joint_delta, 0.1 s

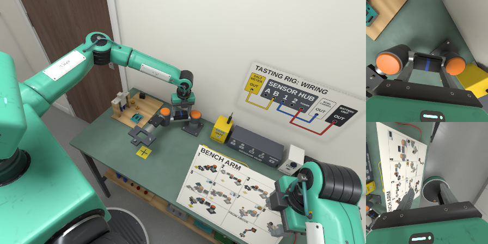R joints 144 79 -122 114 -73 106 -92, 441 -460 367, -1 0 -100, -81 -59 1, 70. L joints 99 19 -113 75 -76 72 -72, 689 87 146, 0 -1 -100, 83 -56 1, 69. Torso joints 698. Base. Camera 140 -346 880, 52 39 -76, 69 -72 10

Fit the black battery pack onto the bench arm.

R500501500501500500501500 L503501499503497500503490 B500500500
